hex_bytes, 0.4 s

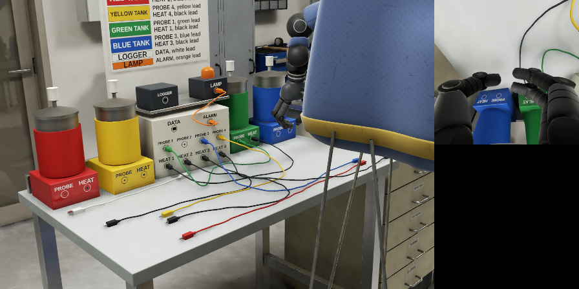R 260 458 1764, -2 97 24, -93 7 -37, 19, tips 0 -22 159, 15 20 160, -15 20 160. Base. Camera 575, -1 28 96, 100 3 0

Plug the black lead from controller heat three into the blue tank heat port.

A0E5247E087684AB10DF9800800800800800800800800800800800800
